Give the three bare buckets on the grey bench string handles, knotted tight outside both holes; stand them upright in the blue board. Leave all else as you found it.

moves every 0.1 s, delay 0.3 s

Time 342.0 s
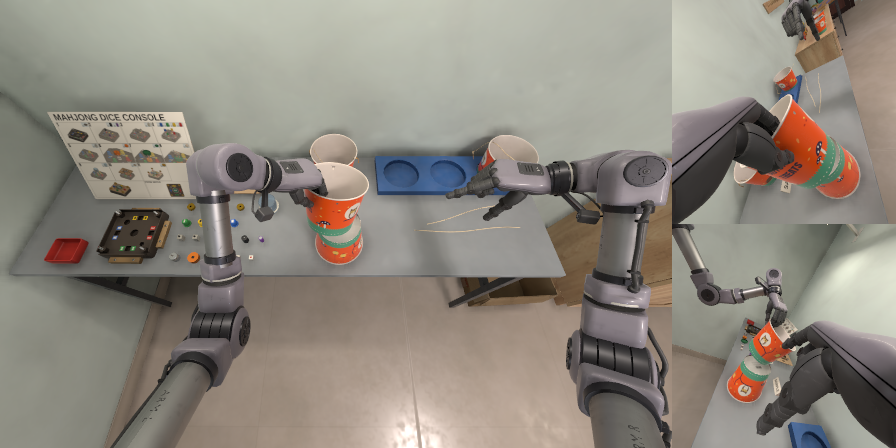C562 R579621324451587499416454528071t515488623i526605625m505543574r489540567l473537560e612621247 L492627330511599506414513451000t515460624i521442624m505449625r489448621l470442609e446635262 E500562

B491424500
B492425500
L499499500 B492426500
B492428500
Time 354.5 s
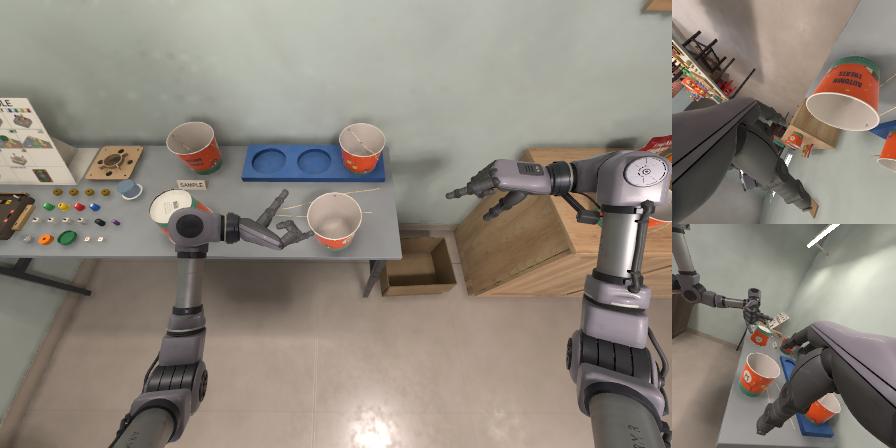C562 R572617330452588497415454525071t515488623i526604625m505543574r489540567l473537560e611618255 L476630327572503570446439558071t515512623i526395625m505456574r489460566l473463560e424645238 E500562

B511520567
B511521573
B511521574
B511521574
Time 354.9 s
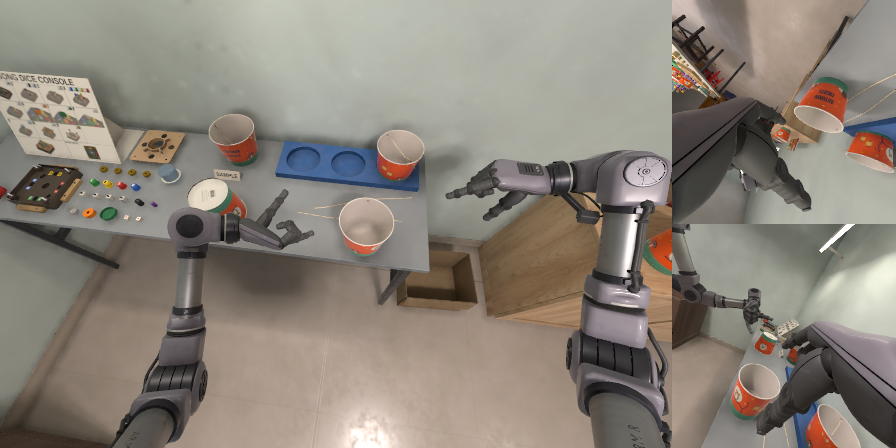C562 R564618329452588497414454524071t515488623i526604625m505543574r489540567l473537560e605618253 L468631324571503570445439557071t515512623i526395625m505456574r489460566l473463559e418645234 E500562

B511520570
B510518562
B508515551
B506511538
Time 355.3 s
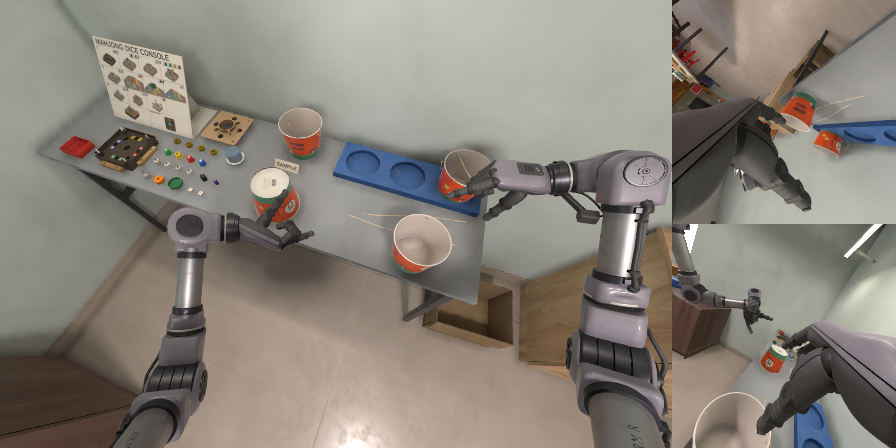C562 R569619328452588497415454525071t515488623i526604625m505543574r489540567l473537560e610619248 L472632326572503569447439558071t515512623i526395625m505456574r489460566l473463559e423646238 E500562

B504507524
hold
hold
hold
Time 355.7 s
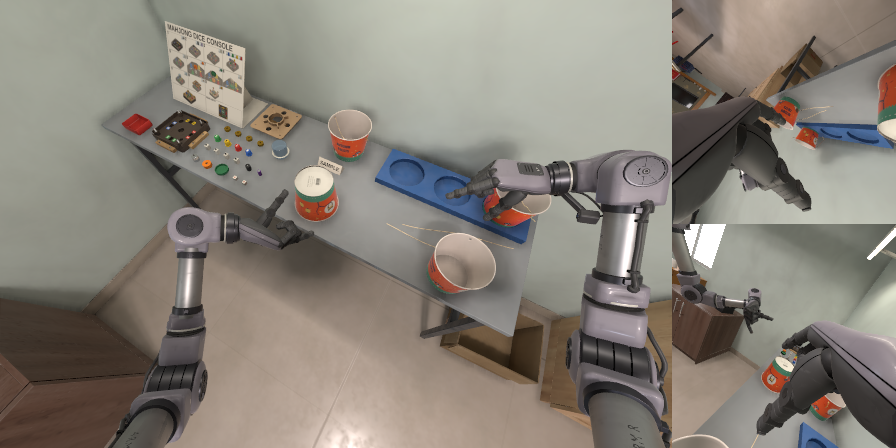C561 R574613326452588498415454527071t515488623i526604625m505543574r489540567l473537560e613614248 L477626325574503568448439559071t515512623i526395625m505456574r489460566l473463559e425641237 E500562

hold
hold
R500505503497504499500t500502501i500498501 Lt500498500i499506501
R502513507493508498500t500505501i500495501 Lt500495501i499509501
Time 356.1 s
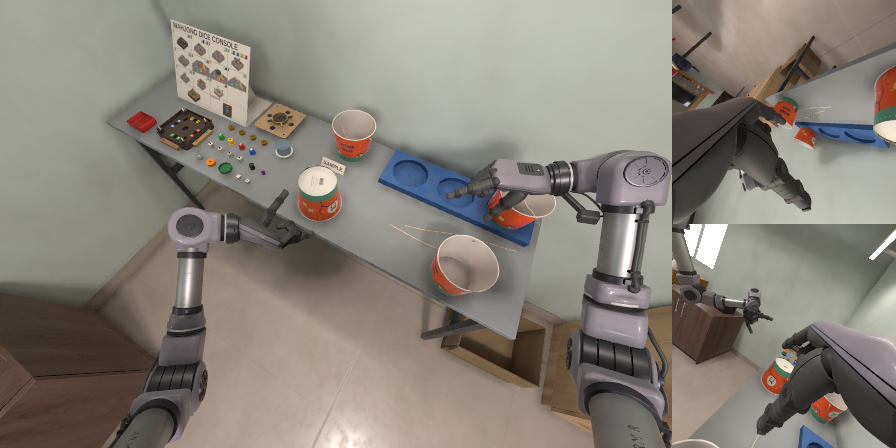C561 R575613325452588499416454528071t515488623i526604625m505543574r489540567l473537560e613614248 L479626325574503567448439560071t515512623i526395625m505456574r489460566l473463559e425641237 E500562

R503524514487516497500t500508501i499492501 Lt500492501i499511501
R503533520482522496500t500510501i499490500 Lt500490501i499511499
R504539523478526495500t500512500i499490499 Lt500489500i499511494
R505543525476528495500i499490494 Lt500489496i499511489
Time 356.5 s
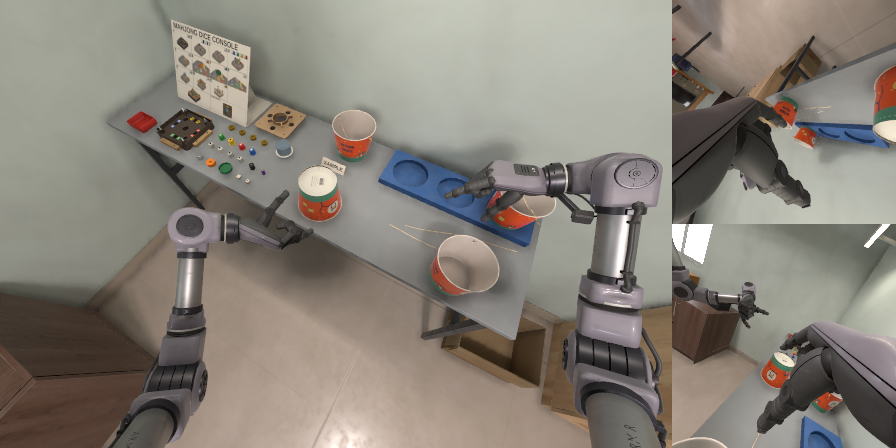C561 R576617327453588497418458538067t515490624i525601626m505543574r489540567l473537560e612615248 L479626325574503567448439560064t515509624i525403626m505456574r489460566l473463559e425641237 E500562

R504543524477529494500t500504499i499490490 Lt500489491i499510486
R503544523477530493500t500501496i500490486 Lt500490487i499509490
R501544519478532492500t500505492i499490489 Lt500490487i499509494
R500544515479532491500t500508488i499490494 Lt500490492i499510498
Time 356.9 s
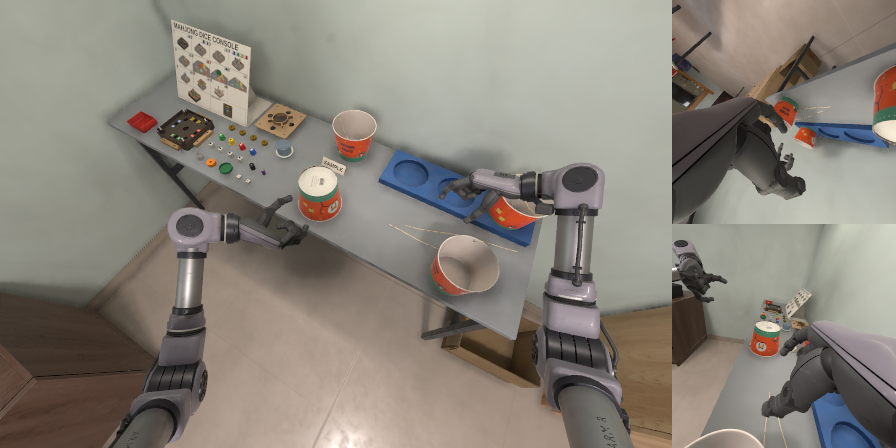C561 R578634336455588485437481576046t515504625i524586623m505543574r489540567l473537560e603621250 L479626325574503567448439560042t515495623i524418618m505456574r489460566l473463559e425641237 E500562

R499543511480532491500t500510486i499490498 Lt500489496i499510499
R498543510481533490500t500510491i499490500 Lt500490499i499510500
R496541508483533489500t500510495i499490500 Lt500490500i499505500
R493538506485534487500t500511499i500495500 Lt500492500i499505500
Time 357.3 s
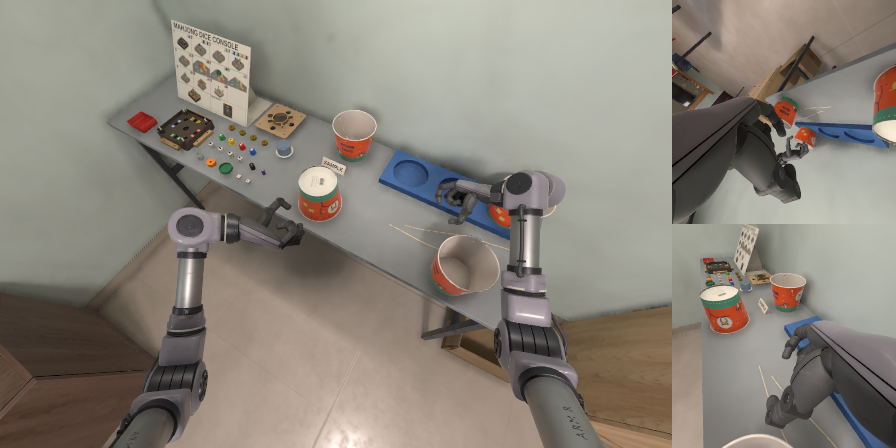C561 R578653343455586476478515596032t516511616i523573610m505543574r489540567l473537560e590626254 L479626325574503567448439560023t515482609i523430609m505456574r489460566l473463559e425641237 E500562

R491535503487534485500t500510499i500495499 Lt500494500
R488530501490533483500t500510500i500497500 Lt500505499i500502499r500500499
R483525501493534480500t500506500i500499500 Lt501503499i500504499m500500497r500500497l500500498
R478519502497533479500t500497499i500497499m500500499r500500499l500500499 Lt500502500i500500501m500500501r500500499l500499500
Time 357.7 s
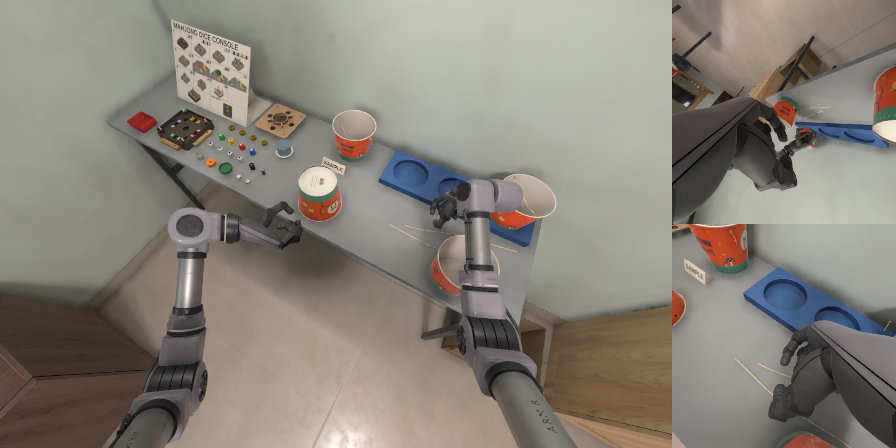C561 R576669346457587476528538588015t516523609i522563610m505543574r489540567l473537560e574630257 L479626325574503567448439560008t515470609i522438609m505456574r489460566l473463559e425641237 E500562

R472510503502530477500t500496500i500499500m500501500l500500499 Lt500497501i500499501m500500501r500500501
R469504504506527475500t500499500m500500501l500501500 Lt499495501l500500501
R471506504508521478500t500503500i500501500m500500501l500500501 Lt500498499i500501499m500500499r500500501
R477511504507515484500t500505500i500501500 Lt500498500i500500499m500500499
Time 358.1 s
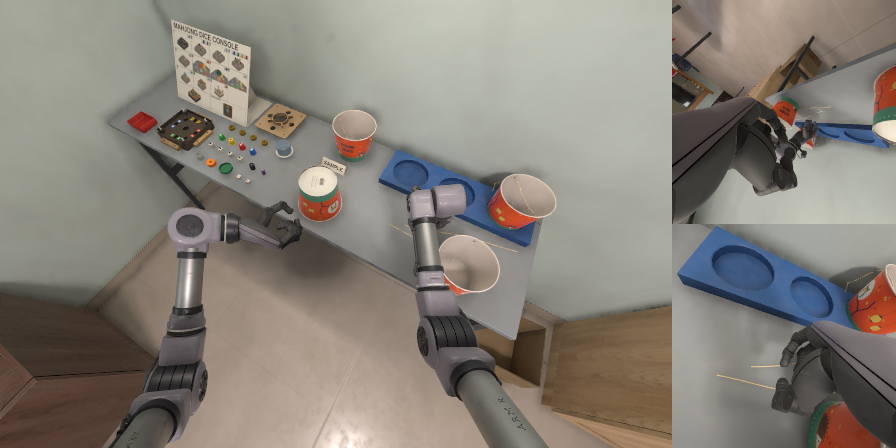C561 R568680347477597488579526556009t516527608i522560609m505544574r489540566l473537559e550631257 L479626325574503567448439560008t516472608i522440610m505457574r489460565l473462559e425641237 E500562

R488514503504508491500t500502499i500498499m500500499l500499500 Lt500499500i500499500
R496513501t500501500i500500501 Li500499500m500500501
R499508500500500499500t500501500i500499500 Li500500501
Ri500501500
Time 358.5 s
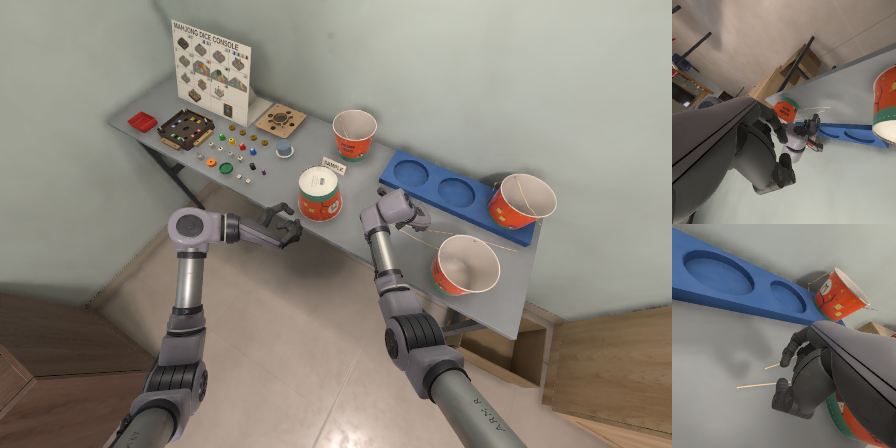C561 R560684349499600500593501537006t516531608i522560609m505544575r489540566l473537560e538628258 L479626325574503567448439560005t515469608i522440609m505456574r489460566l473463559e425641237 E500562

Ri500501500
R500500500t500501500
hold
hold
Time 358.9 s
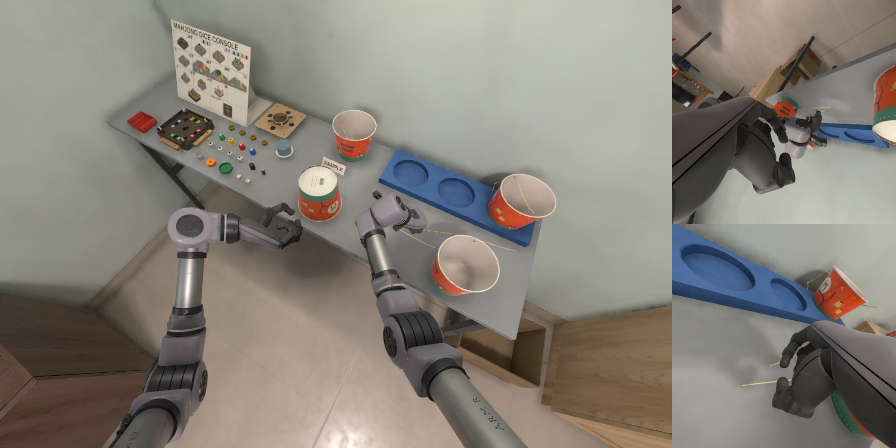C561 R559686349500600500593500537005t516531608i522560609m505544574r489540566l473537559e538628258 L479626325574503567448439560005t515468609i522440610m505457575r489460566l473463559e425641237 E500562

hold
L501500500
hold
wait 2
R500503500
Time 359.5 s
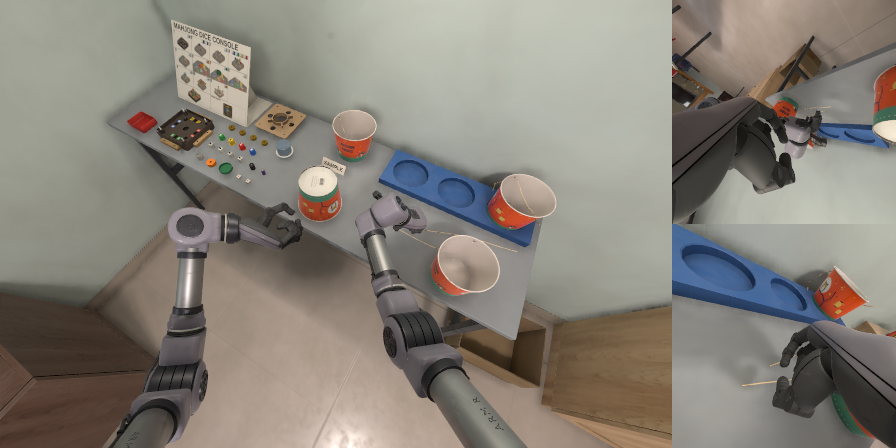C561 R559686349500600500593500537005t516532608i522560610m505544574r489540566l473537559e538628258 L479626325574503567448439560005t515468609i522440610m505457575r489460566l473463559e425641237 E500562

R500508500
R500514500500499500500
R500518499
R500517499500499500500
R500514499
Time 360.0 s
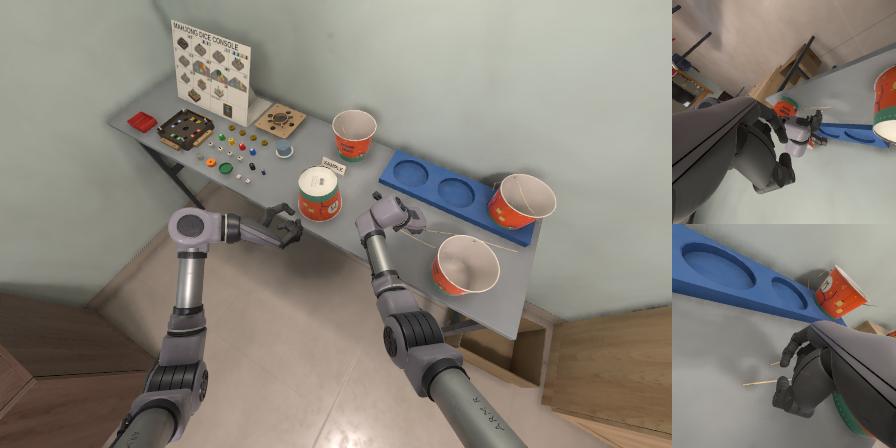C561 R559689349500600500593500537005t516532608i522560610m505544574r489540566l473537559e539628259 L479626325574503567448439560005t515468609i522440610m505457575r489460566l473463559e425641237 E500562

R500509500
R500505500
R500502500
hold
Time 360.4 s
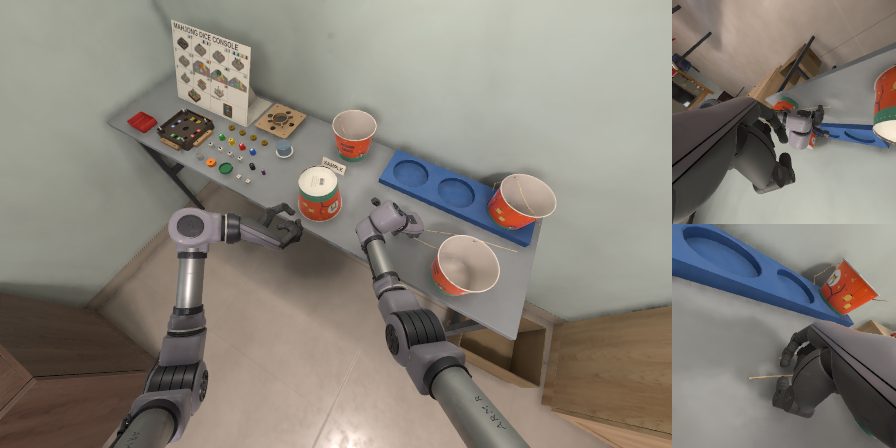C561 R559695348500600500592500538005t516532608i522560610m505544574r489540566l473537559e539627259 L479626325574503567448439560005t515468609i522440610m505457575r489460566l473463559e425641237 E500562

hold
Rt500503500i500497500
Rt500504500i500495500
R500502499500500500500t500504500
Rt500503500i500496500
Rt500503500i500496500
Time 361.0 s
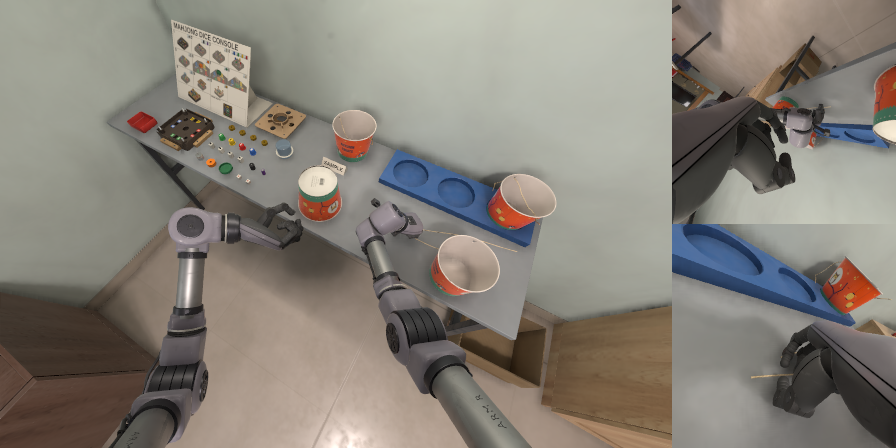C561 R559696349500600500592500538003t516533608i522559609m505544574r489540566l473537559e539627260 L479626325574503567448439560005t515468609i522440610m505457575r489460566l473463559e425641237 E500562

Ri500496501
Rt500503501i500496501
Rt500503501
Rt500504500i500498500
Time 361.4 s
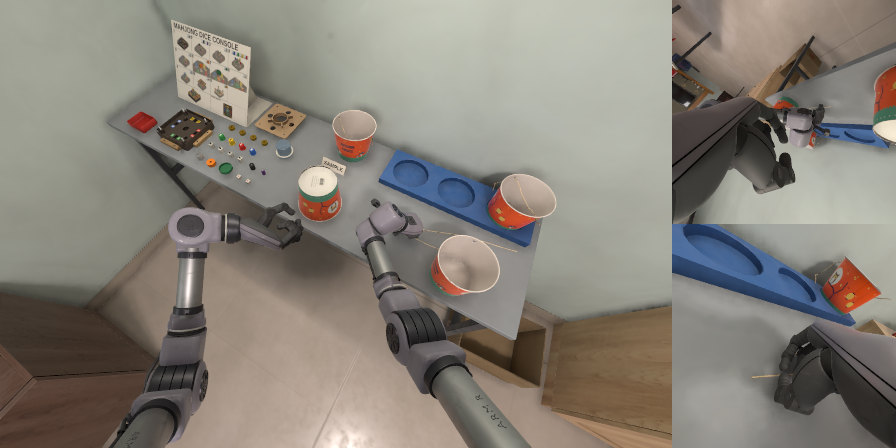C561 R559696349500600500592500538000t516538608i521553609m505544574r489540566l473537559e539627260 L479626325574503567448439560005t515468609i522440610m505457575r489460566l473463559e425641237 E500562

Rt500504500i500496499
Rt500504500i500495498
Rt500504500
Rt500501499i500498499
Rt501504498i500496497m500500499r500500499l500501499
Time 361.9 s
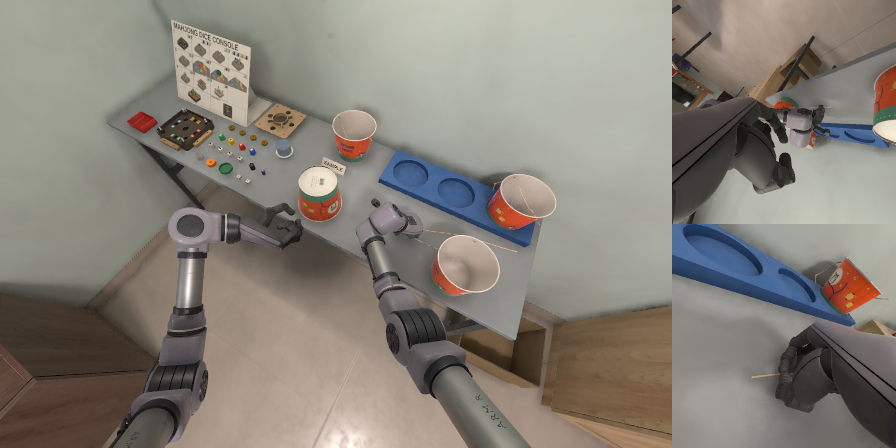C561 R560695349500600500592500538000t515541609i521550610m505544574r489540566l473537559e539627260 L479626325574503567448439560005t515468609i522440610m505457575r489460566l473463559e425641237 E500562

Rt501506496i499493495m500500497r500500497l500500497
Rt501507496
Rm500500497r500500497l500500497
Rt501507497m500500497r500500497l500500498
Rm500500497l500500498
Rm500500497r500500497l500500498
Rm500500497r500501497l500501498
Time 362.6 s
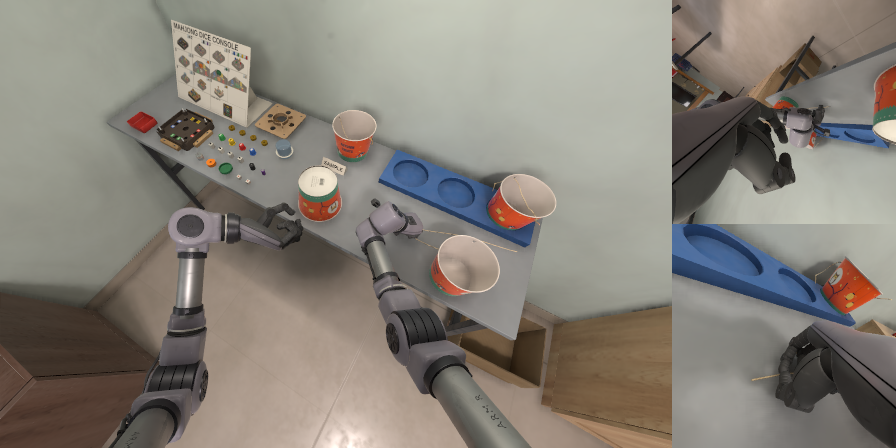C561 R559696349500600500592500538000t515541608i521550609m505544570r489540562l473537556e539627260 L479626325574503567448439560005t515468609i522440610m505457575r489460566l473463559e425641237 E500562

Rm500500497l500501498
Rm500500497r500501498l500501498
R500500499m500500497r500501498
R500498498m500501498l500501499
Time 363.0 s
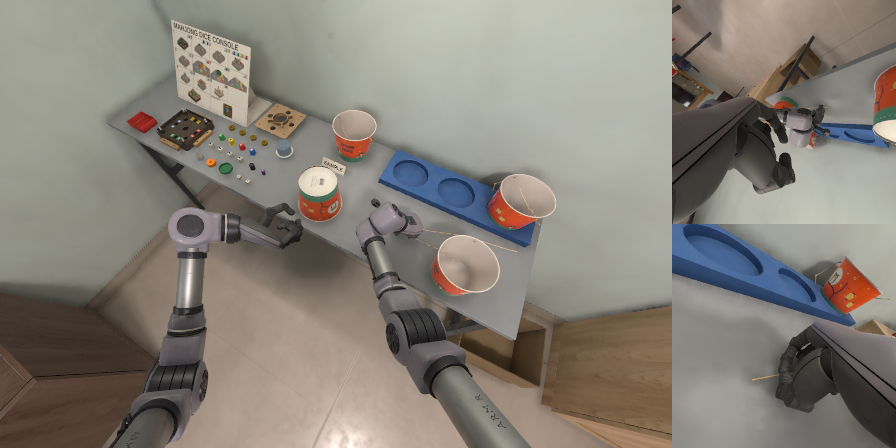C561 R559696349500600500592500538000t515541608i521550609m505544567r488541559l473538554e539627260 L479626325574503567448439560005t515468609i522440610m505457575r489460566l473463559e425641237 E500562

R500488498r500501499l500501499
R500473499m500501499r500501499
R500466501l500501499
R500472500
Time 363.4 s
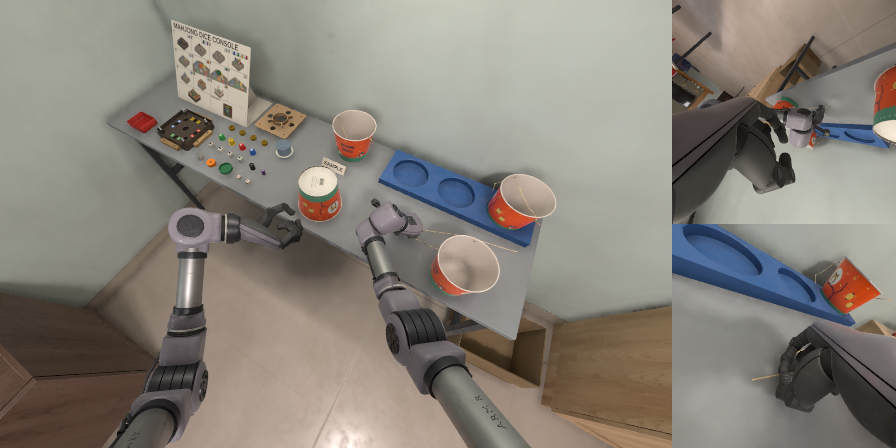C561 R560695348500600500592500538000t515541608i521550610m505544563r488542556l473539552e539628259 L479626325574503567448439560005t515468609i522440610m505457575r489460566l473463559e425641237 E500562

R500482499
R500491500
hold
R500500500
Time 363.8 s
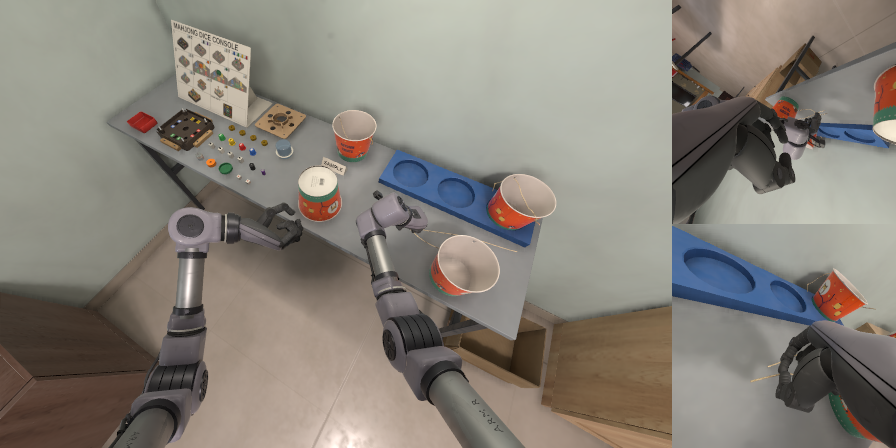C561 R560684348500600500592500538000t515541608i521550610m505545563r488543556l472540551e538629257 L479626325574503567448439560005t515468609i522440610m505457575r489460566l473463559e425641237 E500562

hold
hold
hold
R495494504499497504500
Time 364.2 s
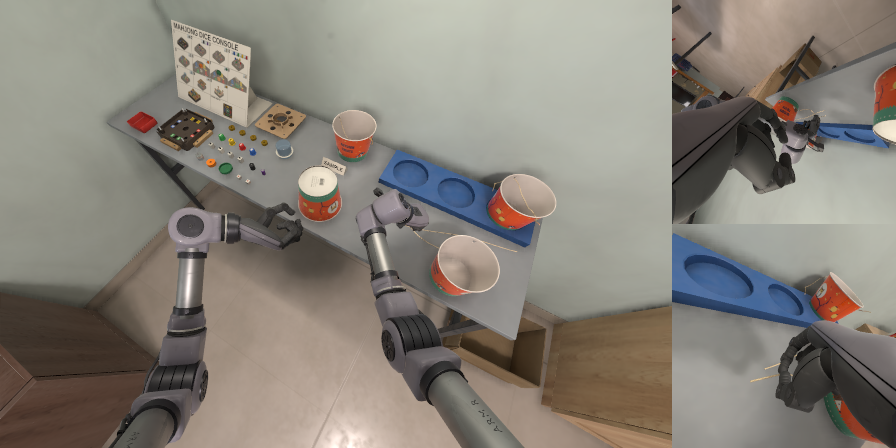C561 R559681348500600500592500538000t515541608i521550610m505545562r488543556l472540551e537629257 L479626325574503567448439560005t515468609i522440610m505457575r489460566l473463559e425641237 E500562

R489487507498492509500
R480476512496486516500
R472467516494481522500
R467458518495476524500
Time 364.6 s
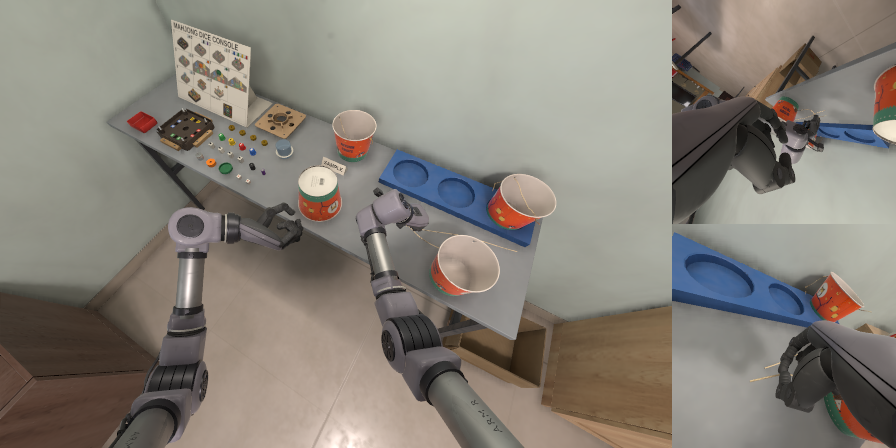C561 R559681348498600499592502540000t515541608i521550610m505545562r488543556l472540551e537629257 L479626325574503567448439560005t515468609i522440610m505457575r489460566l473463559e425641237 E500562

R464452517497473525500
R464451513500472522500
R465449510503471520500
R466448507506470518500
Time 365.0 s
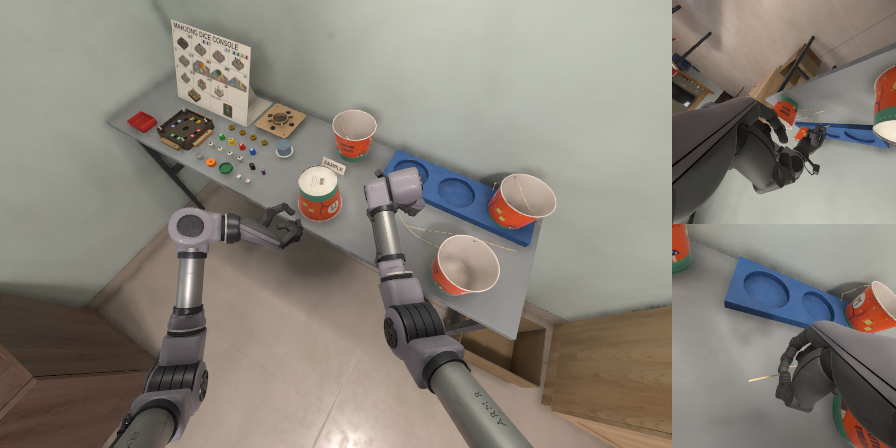C561 R545665355468594487569533564000t515541608i521550610m505545562r488543556l472540551e539622265 L479626325574503567448439560005t515468609i522440610m505457575r489460566l473463559e425641237 E500562

R468446505508469517500
R470444501510469516500
R472444497512469514500
R473442493514468513500
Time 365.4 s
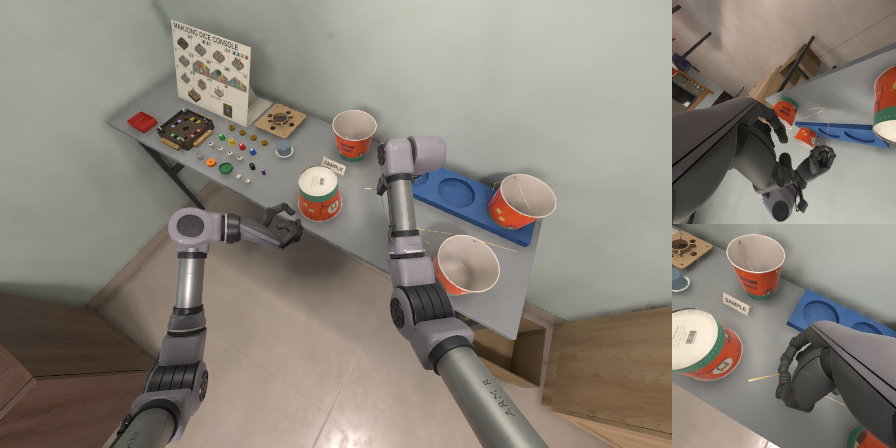C561 R529643358452584474525542587000t515541608i521550610m505545562r488543556l472540551e541614272 L479626325574503567448439560005t515468609i522440610m505457575r489460566l473463559e425641237 E500562

R474441492515468513500
R478443489516468512500
R481443485518468511500
R483443480520467510500
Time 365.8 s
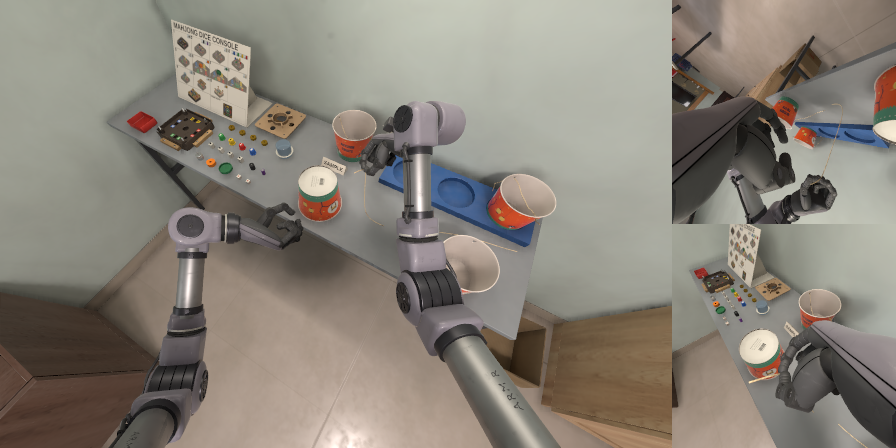C561 R518622357450580467481528594000t515541608i521550610m505545562r488543556l472540551e543609276 L479626325574503567448439560005t515468609i522440610m505457575r489460566l473463559e425641237 E500562

R485444477521467510500
R488446477522469509500
R489450478521471509500
R492463483515478507500
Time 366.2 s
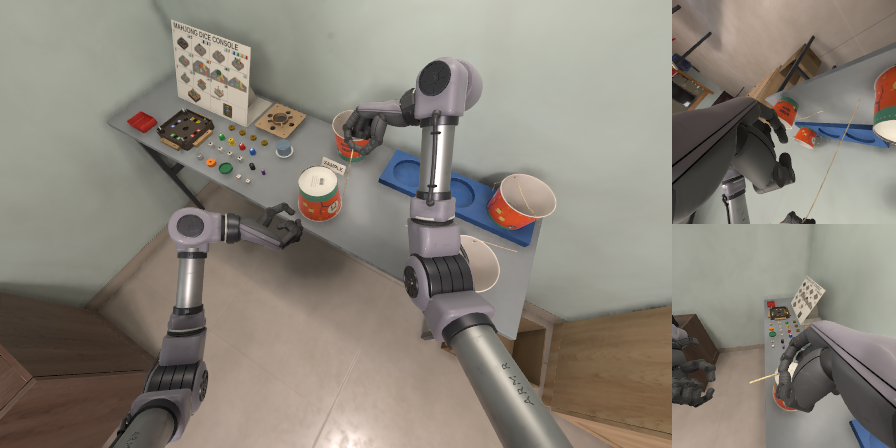C561 R509595349455583466433494574000t515541608i521550610m505545562r488543556l472540551e545600281 L479626325574503567448439560005t515468609i522440610m505457575r489460566l473463559e425641237 E500562

R495476489509486504500
R497489495504494502500
hold
hold
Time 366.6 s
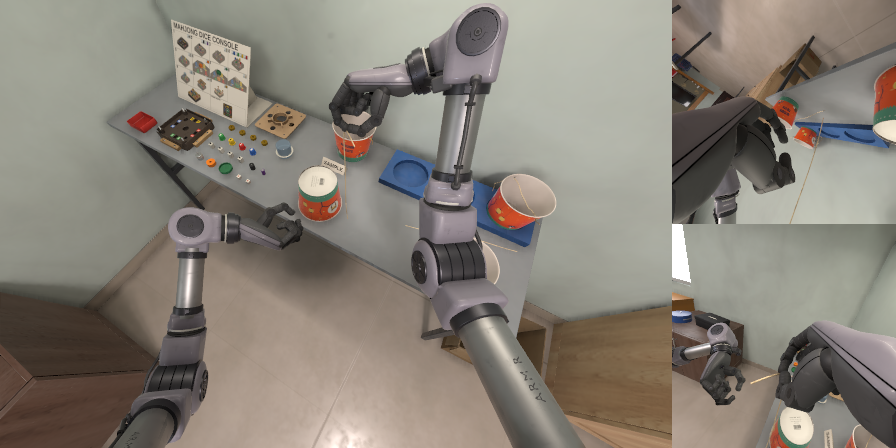C561 R505577341458586473413470540000t515541608i521550610m505545562r488543556l472540551e547593284 L479626325574503567448439560005t515468609i522440610m505457575r489460566l473463559e425641237 E500562

hold
hold
B499499495
B497496484
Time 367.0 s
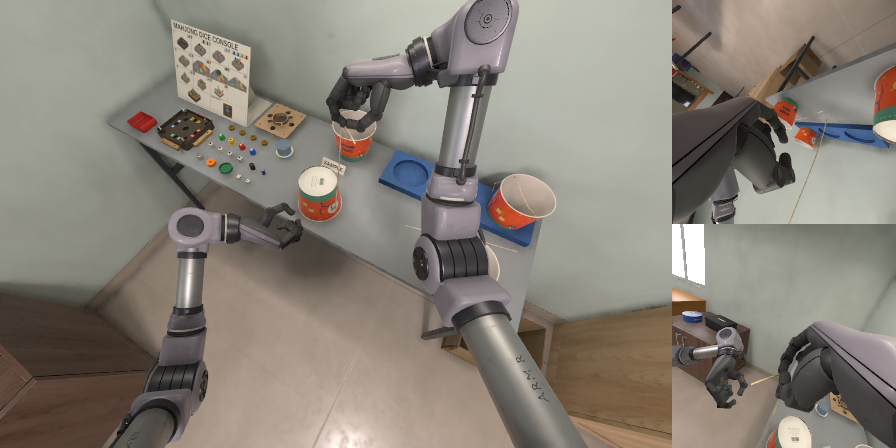C561 R505575341458587473412468536000t515541608i521550610m505545562r488543556l472540551e547593285 L479626325574503567448439560005t515468609i522440610m505457575r489460566l473463559e425641237 E500562

B494492469
B492488455
B490485443
B488483434
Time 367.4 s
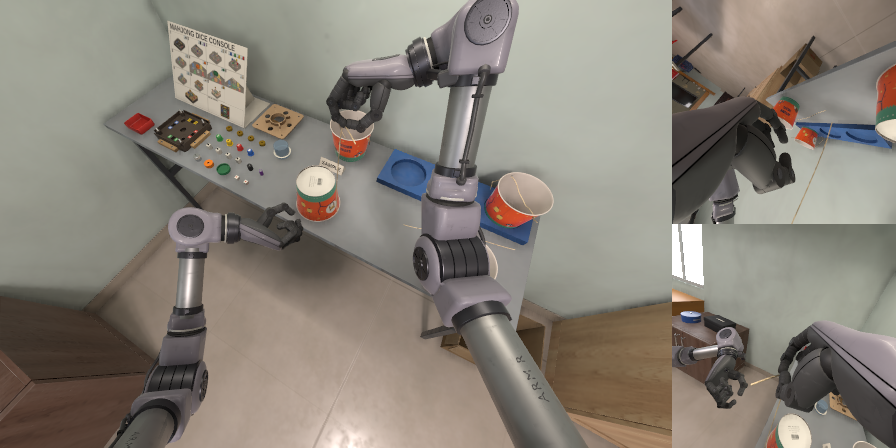C561 R506575340457586474413468537000t515541608i521550610m505545562r488543556l472540551e548593284 L481626325575503566449439560005t515468609i522440610m505457575r489460566l473463559e426641238 E500562

B486483429
B486482426
B486482426
R500500500500499500500 B487483430
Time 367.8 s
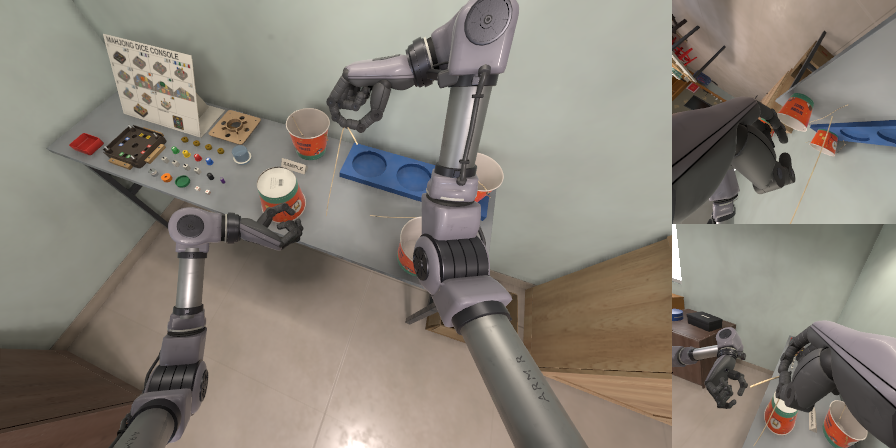C562 R510582340456587476415468541000t515541608i521550610m505545562r488543556l472540551e552600280 L483633326577503563451439562005t515468609i522440610m505457575r489460566l473463559e427648242 E500562

R500500500 B488485438
B490487448
B493490459
B496493473
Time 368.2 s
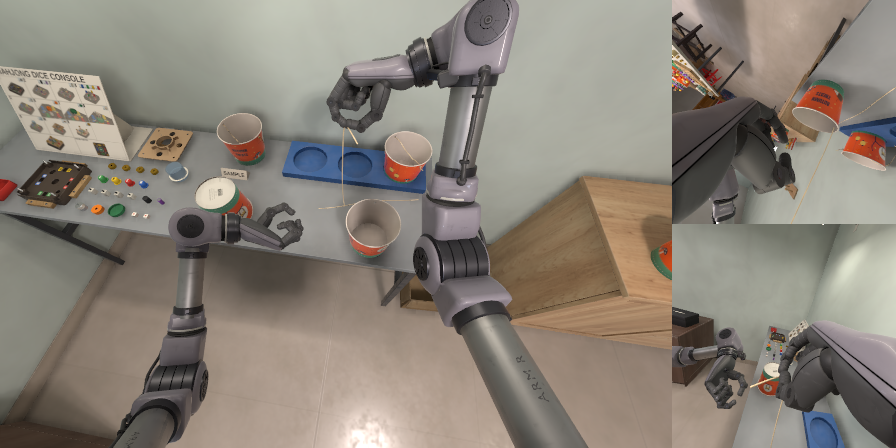C563 R510578337457586474413468539000t515541608i521550610m505545562r488543556l472540551e550596280 L484629322576503565450439561005t515468609i522440610m505457575r489460566l473463559e428644236 E500562

B498497488
L498500500
hold
hold
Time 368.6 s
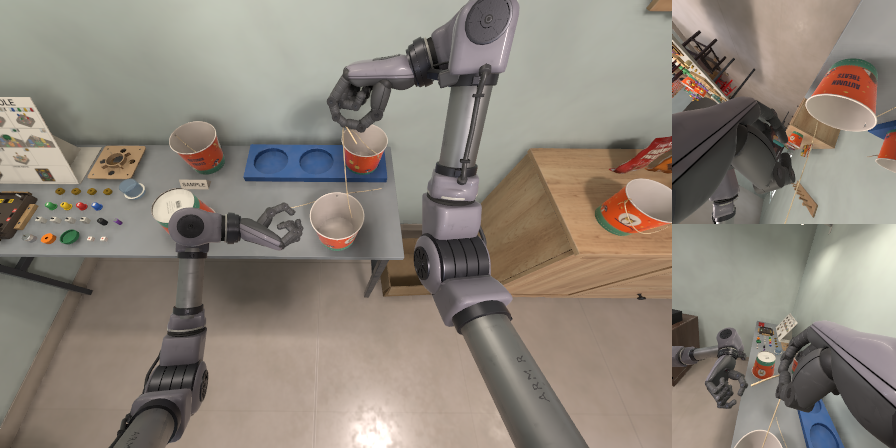C563 R506579341457586473413468537000t515541608i521550610m505545562r488543556l472540551e547597285 L480631326575503567449439560005t515468609i522440610m505457575r489460566l473463559e425645238 E500562

hold
hold
hold
hold
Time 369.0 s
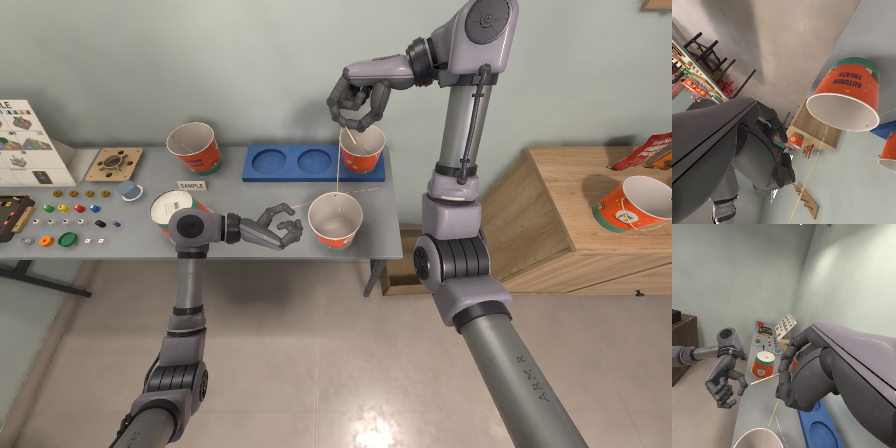C562 R504579344458586472412468534000t515541608i521550610m505545562r488543556l472540551e547596288 L478630327573503568447439559005t515468609i522440610m505457575r489460566l473463559e426645239 E500562

hold
hold
hold
hold
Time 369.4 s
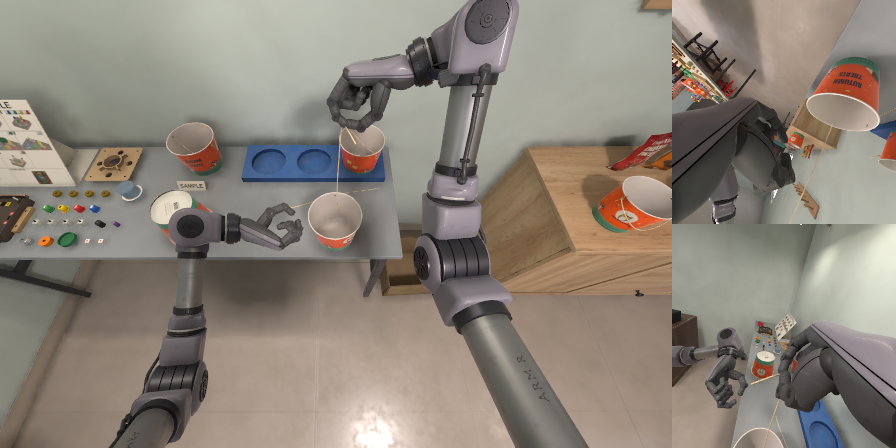C562 R504579343458586472412468534000t515541608i521550610m505545562r488543556l472540551e547596288 L478630327573503568447439559005t515468609i522440610m505457575r489460566l473463559e426645239 E500562

hold
hold
hold
hold
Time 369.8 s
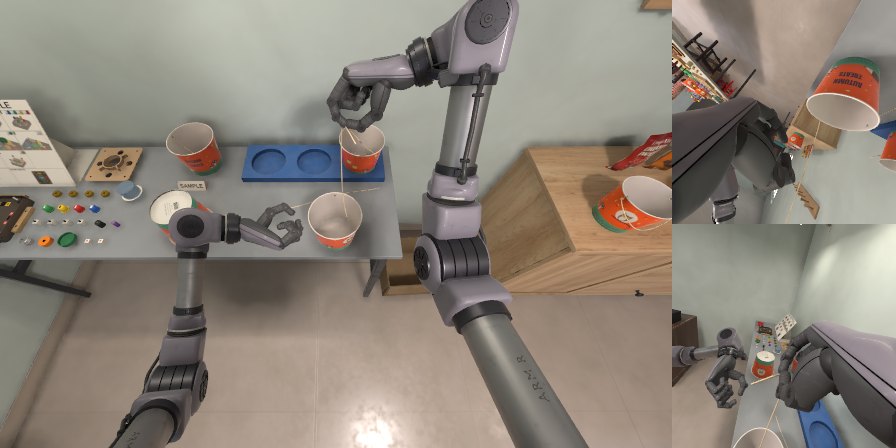C562 R504579343458586472412468534000t515541608i521550610m505545562r488543556l472540551e547596288 L478630327573503568447439559005t515468609i522440610m505457575r489460566l473463559e426645239 E500562

hold
hold
hold
hold
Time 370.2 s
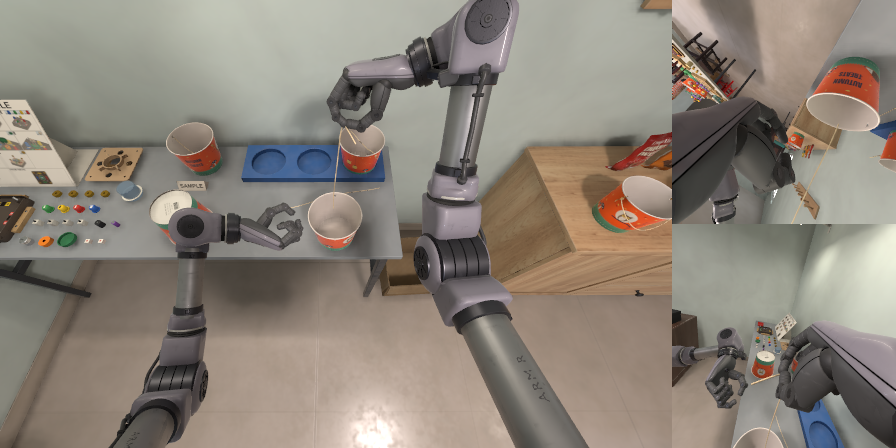C562 R504579343458586472412468534000t515541608i521550610m505545562r488543556l472540551e547596288 L478630327573503568447439559005t515468609i522440610m505457575r489460566l473463559e426645239 E500562

hold
hold
hold
hold
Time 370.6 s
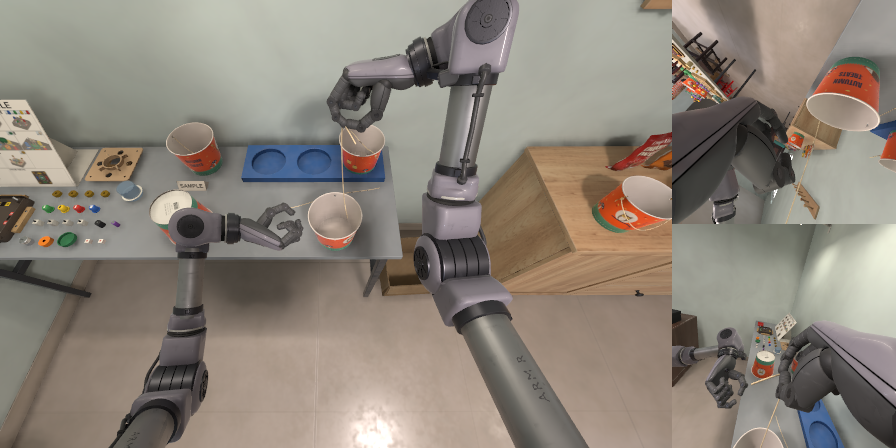C562 R504579343458586472412468534000t515541608i521550610m505545562r488543556l472540551e547596288 L478630327573503568447439559005t515468609i522440610m505457575r489460566l473463559e426645239 E500562

hold
hold
hold
hold
